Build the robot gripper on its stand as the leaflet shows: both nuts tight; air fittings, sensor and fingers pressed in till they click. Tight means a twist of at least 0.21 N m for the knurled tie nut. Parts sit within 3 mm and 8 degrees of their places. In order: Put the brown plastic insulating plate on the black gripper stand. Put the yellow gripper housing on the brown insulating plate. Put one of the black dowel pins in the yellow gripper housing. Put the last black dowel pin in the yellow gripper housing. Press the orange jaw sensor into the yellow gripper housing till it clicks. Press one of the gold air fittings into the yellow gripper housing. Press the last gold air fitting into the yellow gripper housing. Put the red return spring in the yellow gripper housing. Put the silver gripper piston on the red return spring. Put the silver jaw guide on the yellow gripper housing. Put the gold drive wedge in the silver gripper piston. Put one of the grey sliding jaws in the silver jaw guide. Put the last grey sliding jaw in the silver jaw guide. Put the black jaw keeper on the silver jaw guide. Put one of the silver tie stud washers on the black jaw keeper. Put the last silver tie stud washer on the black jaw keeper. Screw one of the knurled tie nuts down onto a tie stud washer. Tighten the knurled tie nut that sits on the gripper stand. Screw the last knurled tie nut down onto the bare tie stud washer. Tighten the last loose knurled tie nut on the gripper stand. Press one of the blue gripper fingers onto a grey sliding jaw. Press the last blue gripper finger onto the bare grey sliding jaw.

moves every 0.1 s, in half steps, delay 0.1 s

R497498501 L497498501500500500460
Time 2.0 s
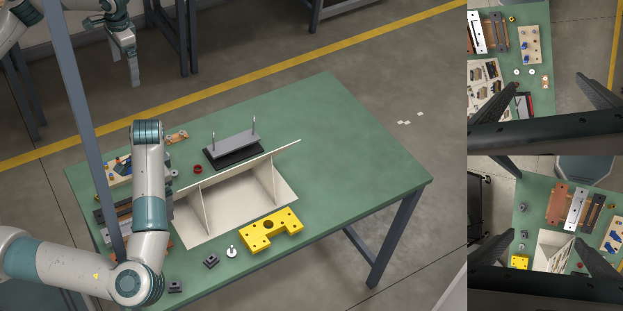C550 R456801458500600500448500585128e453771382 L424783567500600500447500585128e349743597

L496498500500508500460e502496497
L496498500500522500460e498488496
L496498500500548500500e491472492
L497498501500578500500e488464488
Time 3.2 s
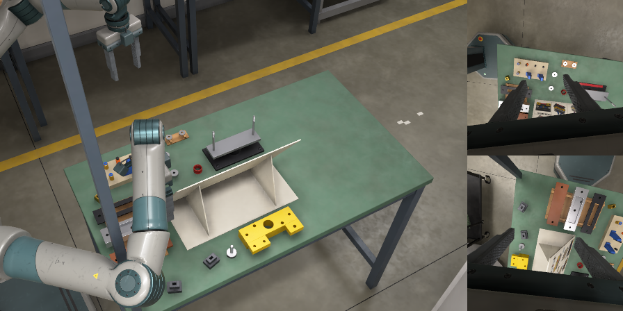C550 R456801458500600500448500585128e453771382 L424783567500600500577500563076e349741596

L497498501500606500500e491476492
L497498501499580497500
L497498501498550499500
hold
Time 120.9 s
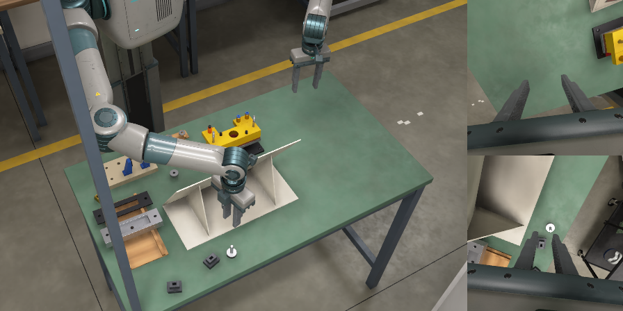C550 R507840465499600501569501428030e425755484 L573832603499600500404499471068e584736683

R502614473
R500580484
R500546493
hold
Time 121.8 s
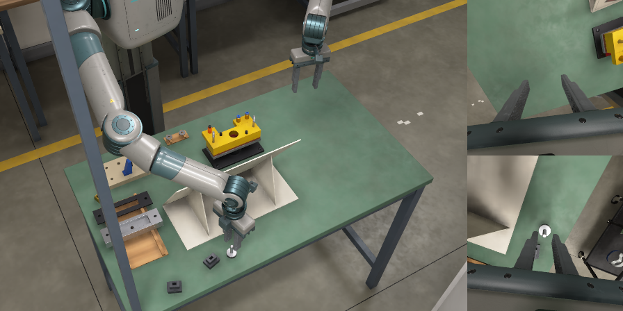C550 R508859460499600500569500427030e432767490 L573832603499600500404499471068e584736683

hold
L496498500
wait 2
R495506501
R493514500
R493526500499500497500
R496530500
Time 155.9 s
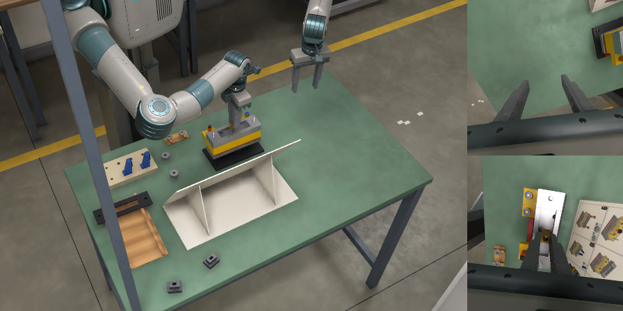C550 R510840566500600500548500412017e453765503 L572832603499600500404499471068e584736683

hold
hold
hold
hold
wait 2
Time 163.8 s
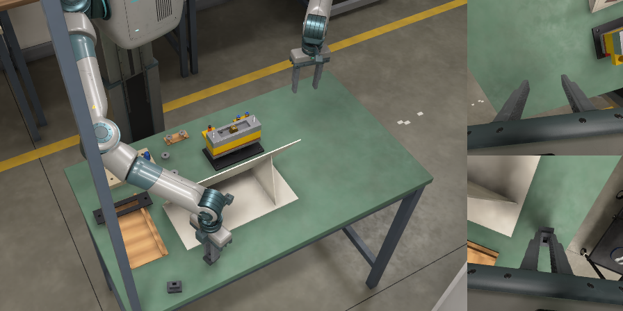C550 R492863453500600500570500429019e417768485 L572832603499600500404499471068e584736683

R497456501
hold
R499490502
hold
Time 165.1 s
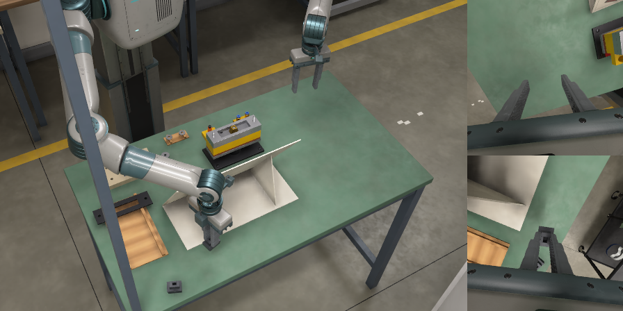C550 R492844456501600499570499428019e412758481 L572832603499600500404499471068e584736683

R502346571500506500500
R503344574500506500500
R502344578500506500500
R504352584498506499500
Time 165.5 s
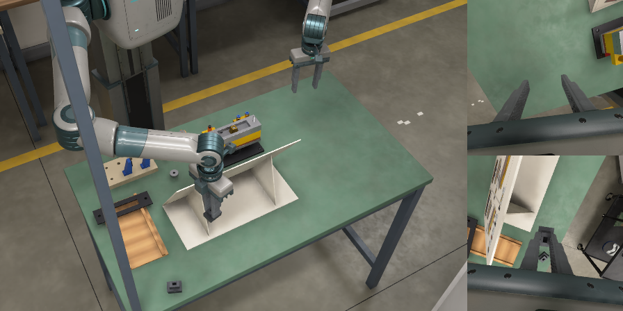C550 R493820466502600498568497426019e407745478 L572831603499600500404499471068e584736683

R506386606498506499500
R508430631497510498500
R510482651497510498500
R512518659498512496500
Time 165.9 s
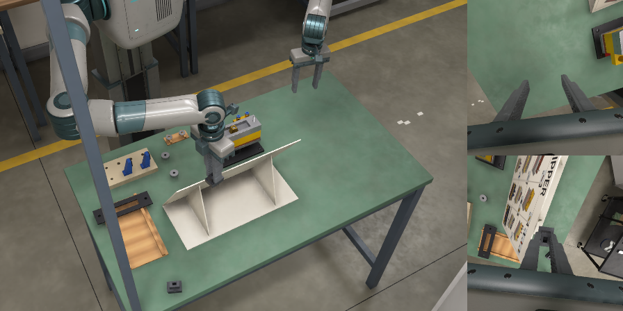C550 R494801482503600496565496424019e407735477 L572831603499600500404499471068e584736683

R512546659498512496500
R511560658498512496500
R512568656498510496500
R510570655498510496500
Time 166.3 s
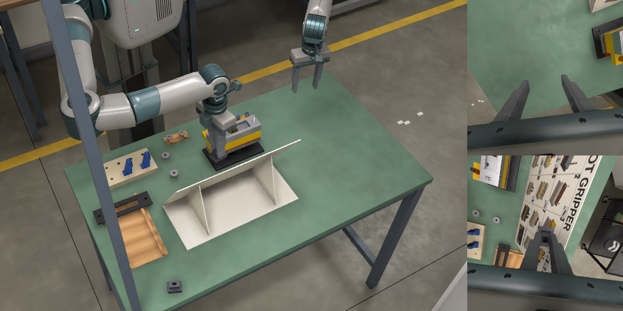C550 R497806508504600493559492420019e415739479 L572832603499600500404499471068e584736683

R510570655498510496500
R511568653498512496500e600554548
R511570653498512496500e607556559
R510570651496510495500
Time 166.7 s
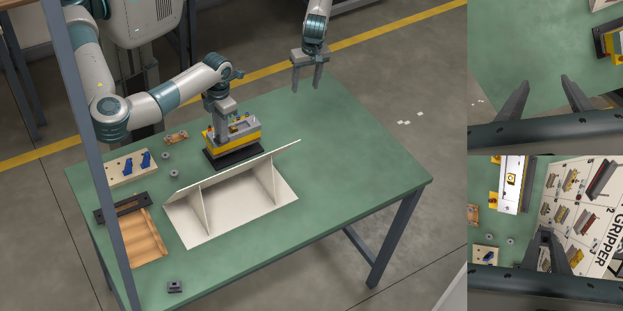C550 R499818533505599491554489416019e430747485 L572832603499600500404499471068e584736683

R508578635498510496500
R505584612497508498500
R501576580498506499500
R500558551
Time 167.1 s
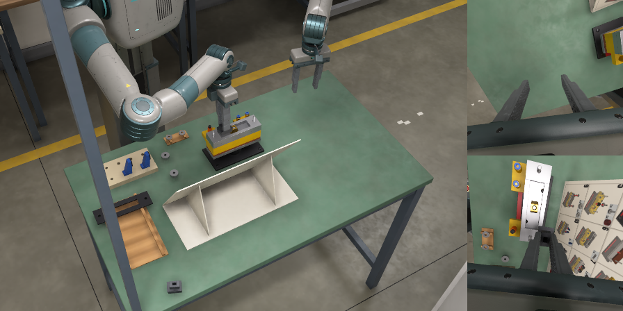C550 R501831556506599488549487414019e446758496 L573832603499600500404499471068e584736683

R499534525
hold
hold
hold
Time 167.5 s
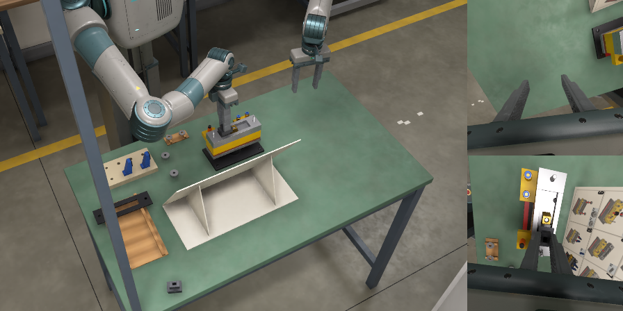C550 R502839562506599488547486413019e450765500 L572832603499600500404499471068e584736683

hold
R497500501
R497502501499500497500
R497506501
R496506502
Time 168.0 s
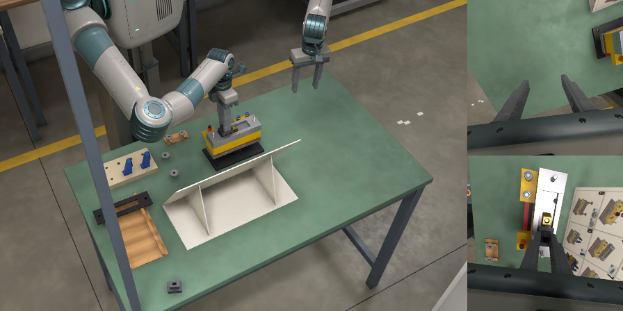C550 R502840562507599488547486413019e450765501 L572832603499600500404499471068e584736683

R495504504500500500500
R494502506502500501500
R495500504509500505500
R497502501516500508500
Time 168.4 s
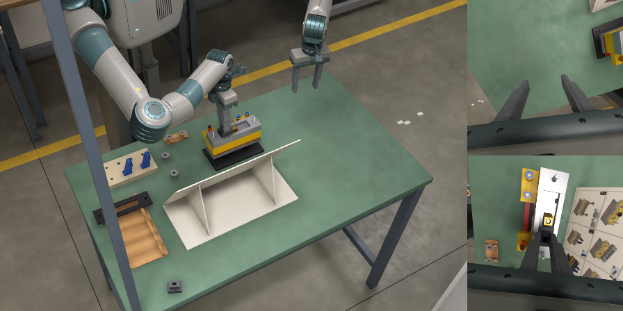C550 R502841563507599488547486413019e450766501 L572832603499600500404499471068e584736683

R498506499520500510500
R498510496518500509500
R499510497
R499510497505500503500
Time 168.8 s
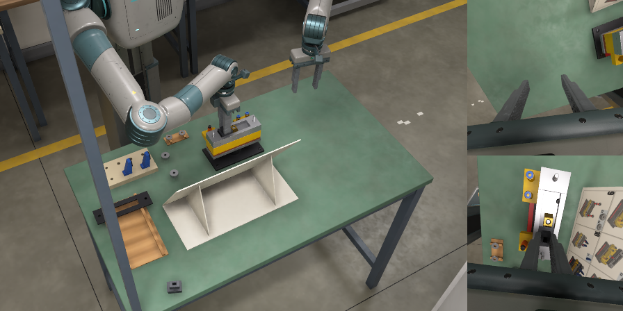C550 R502842562502600497548497412019e447767499 L572832603499600500404499471068e584736683

R498510499
hold
hold
hold
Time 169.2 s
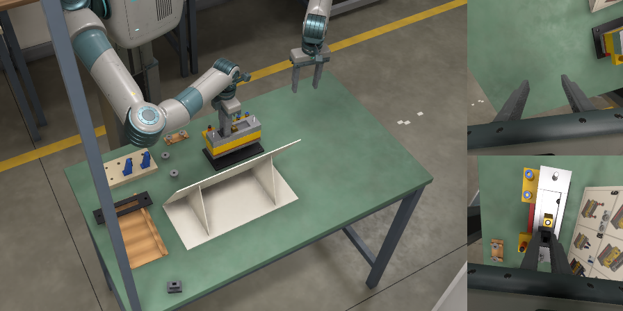C550 R502844562500600500548499412019e446768499 L572832603499600500404499471068e584736683

hold
R497500498500500500514
R497500498500500500510
hold
hold
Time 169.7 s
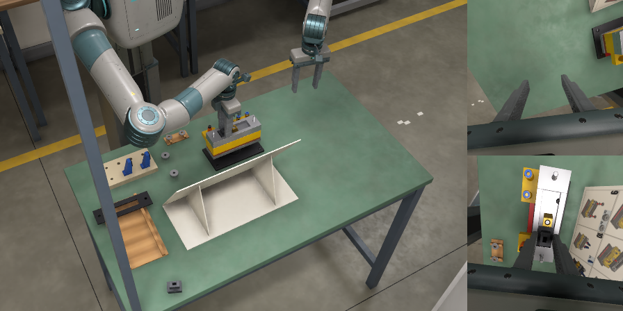C550 R502844562500600500548500412028e445769499 L572832603499600500404499471068e584736683

R496490500
R495476497
R490452478500502500500
R483430450500504500500
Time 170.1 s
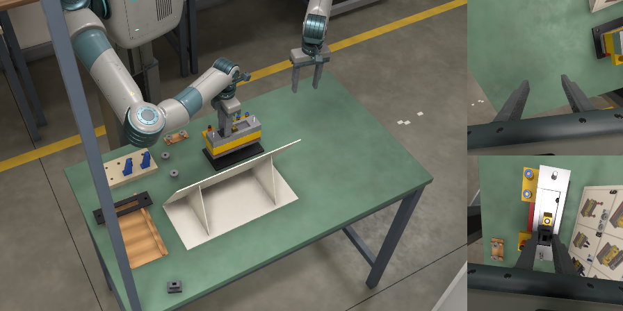C550 R502842561500600500548500412029e445768498 L572832603499600500404499471068e584736683

R472418414500508500500
R465416383500510500500
R458422363500512500500
R453424356500512500500
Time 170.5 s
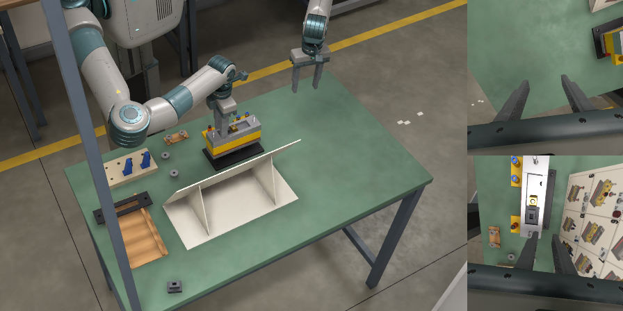C550 R498830547500600500544500410029e437759491 L572832603499600500404499471068e584736683

R453424353500512500513
R454424351500512500500
R455424352500514500500e399438463
R455426352500514500500 Le502496497
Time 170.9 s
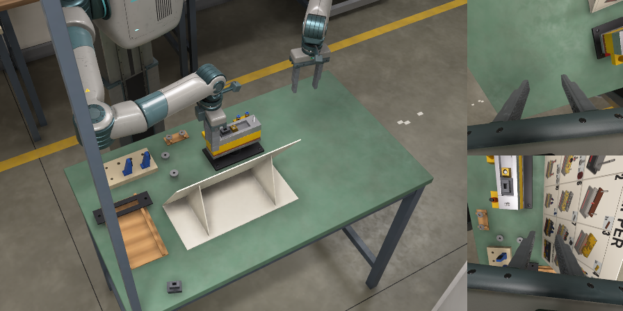C550 R491818523501600500538500407042e419750481 L572832603499600500404499471068e584736683

R455428350500514500500
R453432348499512502500
R451442345499514502500
R452454343498514499500
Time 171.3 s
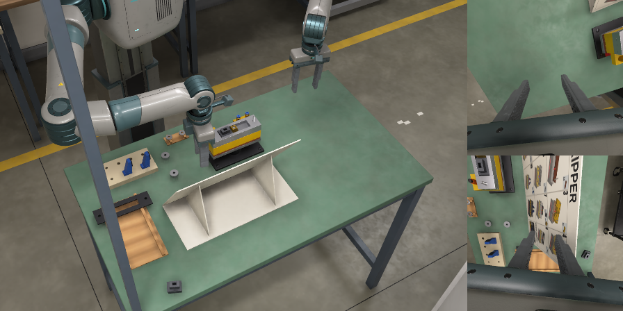C550 R484806498500600500530500405042e402740477 L572832603499600500404499471068e584735683

R451470340498514499500
R450480338498514499500
R453512348497512501500
R460560371497512501500
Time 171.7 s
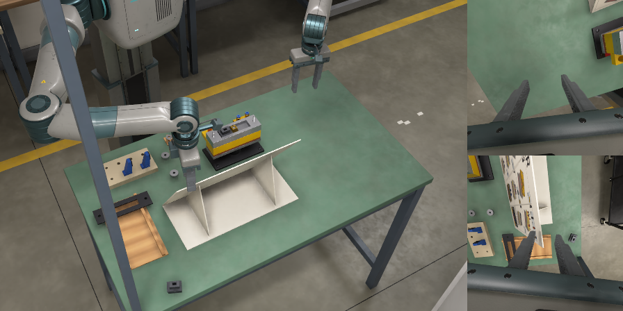C550 R476801471501600501523501403042e391737475 L572831603499600500404499471068e584735683

R467606396497510501500
R473636412497508501500
R477648421498506499500
R479654427498506499500
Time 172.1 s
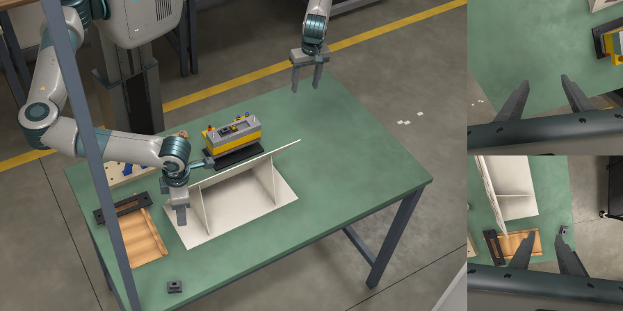C550 R471818453500600501517501401042e388743476 L572831603499600500404499471068e584735683

R478656428498506499500
R478656428497506501500
R479652429496506500500
R480644432496506500500
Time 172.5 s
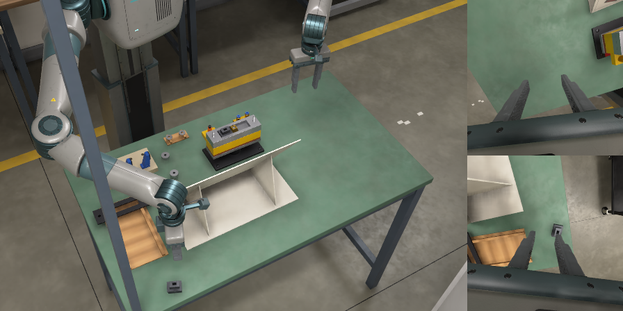C550 R468843441500600501514501401042e392755477 L572831603499600500404499471068e584735683

R484622444
R487592460497504498500
R493558477
R496530491
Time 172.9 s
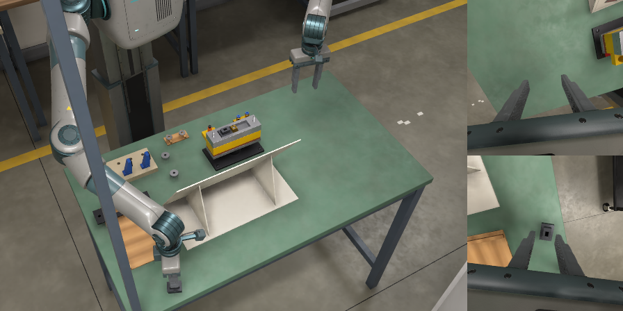C550 R465862431500600501511501401042e400766481 L572832603499600500404499471068e584735683

hold
hold
hold
R499500502
R499500502
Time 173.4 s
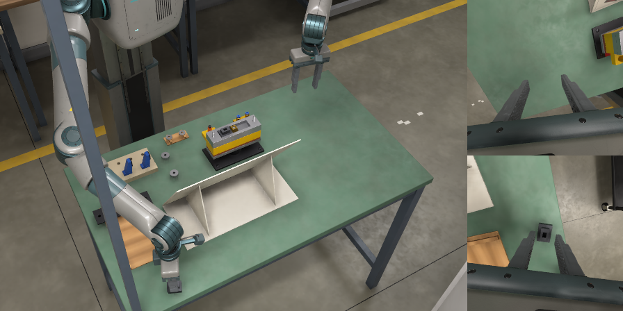C550 R465865430501600500510500401042e402768482 L572831603499600500404499471068e584735683

R498508503
R498516503501500503500
R498526503
R498530503
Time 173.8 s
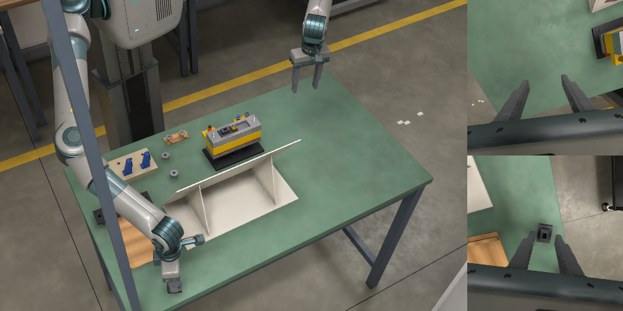C550 R465866431500600500511500401042e402769482 L572831603499600500404499471068e584735683

R501526503
R499518502
hold
R496504502
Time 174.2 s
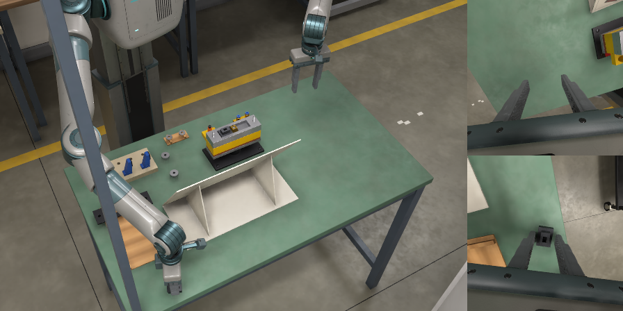C550 R465871431499600500511500401042e406772483 L572832603499600500404499471068e584735683

hold
R498500503500500500460
R499498502500500500460
R499498502500500500475
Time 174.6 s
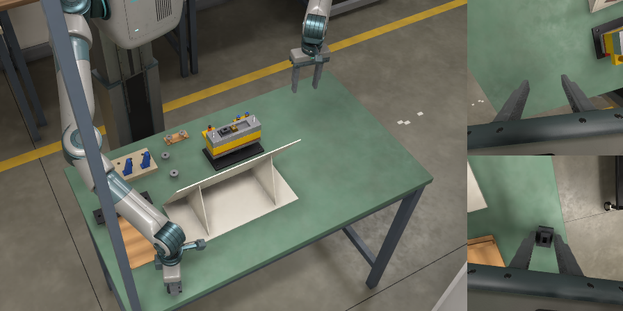C550 R465871431499600500511500401025e406772484 L572831603499600500404499471068e584735683

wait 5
R498498503
hold
hold
hold
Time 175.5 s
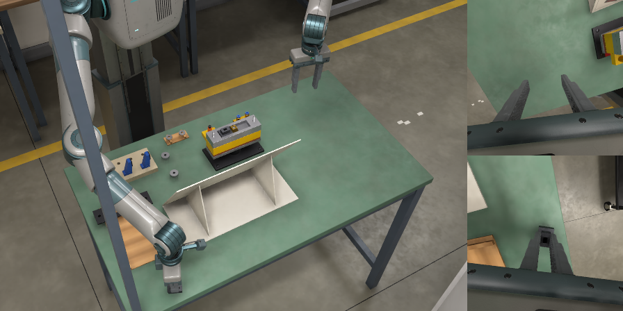C550 R465871431499600500510500401019e406772484 L572832603499600500404499471068e584735683

R498482503
R498464503
R499430502
R496408502
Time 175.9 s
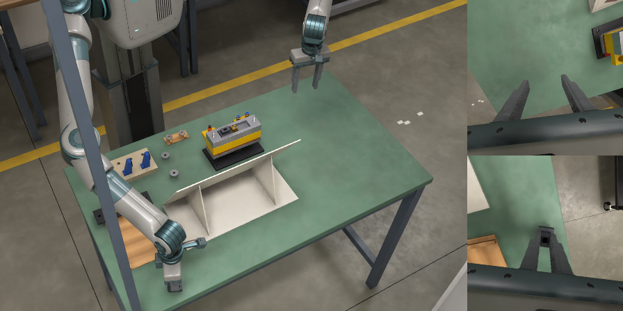C550 R465869431499600500511500401019e405771483 L572832603499600500404499471068e584735683

R496408502
R496426502
R499454502
hold
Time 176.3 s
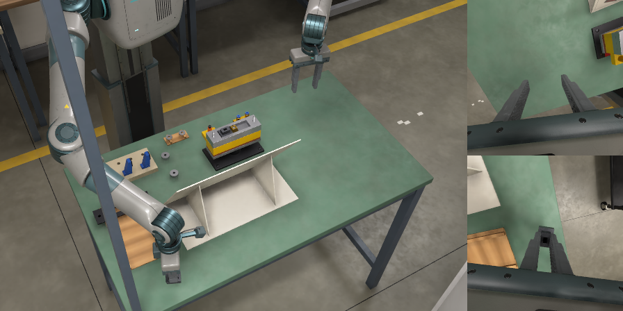C550 R465855431499600500511500401019e399764480 L572831603499600500404499471068e584735683

R499490502
hold
hold
hold
hold
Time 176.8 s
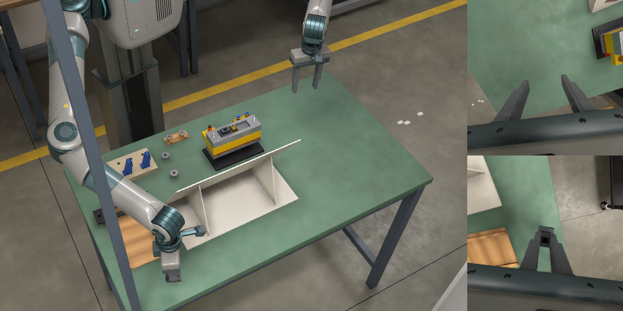C550 R465854431499600500510500401019e399762480 L572832603499600500404499471068e584735683

R501484510e504488498
R506470522500498500500
R514438543501496498500
R520412563503494499500
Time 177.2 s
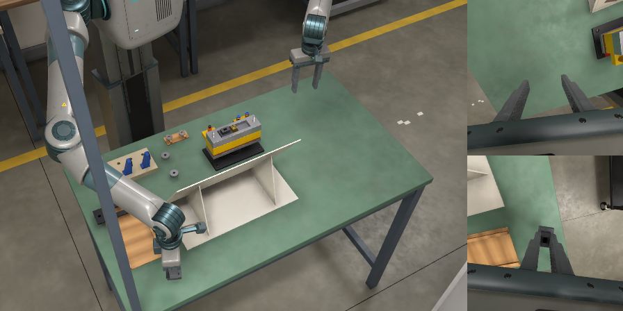C550 R466851433499600500511500401019e398761479 L572832603499600500404499471068e584735683

R526386581503494499500
R531374593504492500500
R532368598504492500500
R534364599504492500500
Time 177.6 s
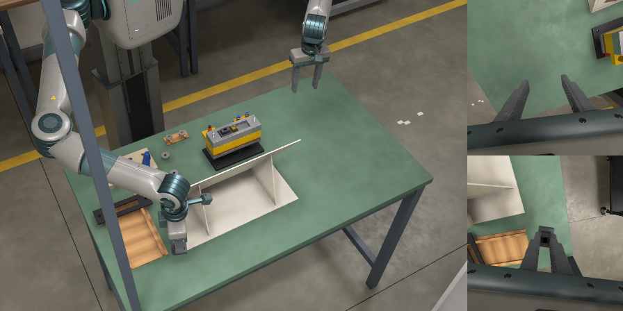C550 R470836443500600500514500401019e393753477 L572831603499600500404499471068e584735683

R534364599503492502500
R534364599503492502500
R535368605503492502500
R537378610504492500500
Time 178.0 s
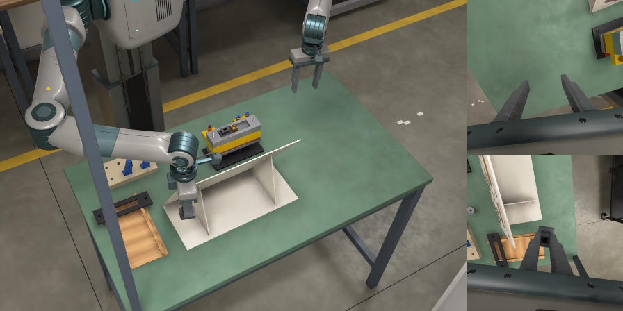C550 R477812461499600502519502402019e392744476 L572832603499600500404499471068e584735683

R543416626506490501500e550460502
R550458642506488501500
R554500651506488501500
R555526654506488501500
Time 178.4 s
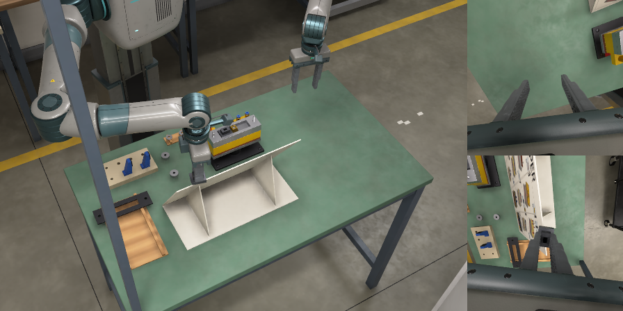C550 R484800482499600504525504403019e398736476 L572832603499600500404499471068e584736683

R554546651506488501500
R552558650506488501500
R552562647504488500500
R552564647504488500500
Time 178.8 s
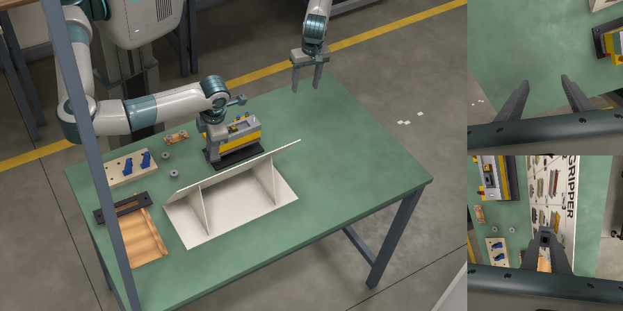C550 R494807507497600507531507405019e412741478 L572832603499600500404499471068e584736683

R550564646504488500500
R552564647504488500500
R551564645504488500500
R550564646504488500500
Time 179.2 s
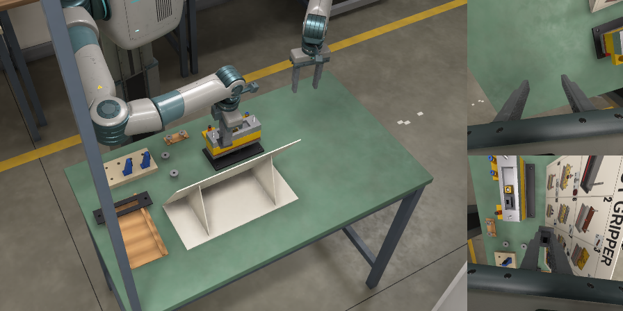C550 R503819531496600509538510408019e428749484 L572832603499600500404499471068e584736683

R551564645504488500500
R551564645504488500500
R547564635504490500500
R543560623504490500500
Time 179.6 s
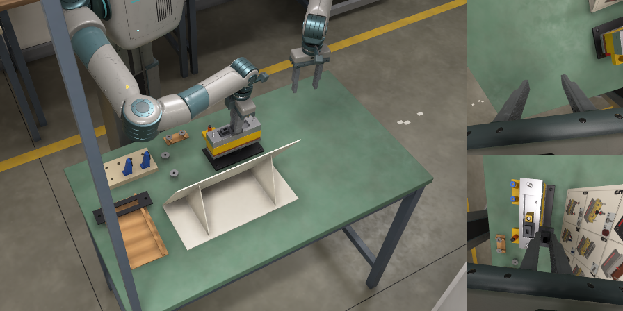C550 R511830554494599510544512411019e445758495 L572832603499600500404499471068e584736683

R531550593
R519538565
R508522533501498498500
hold
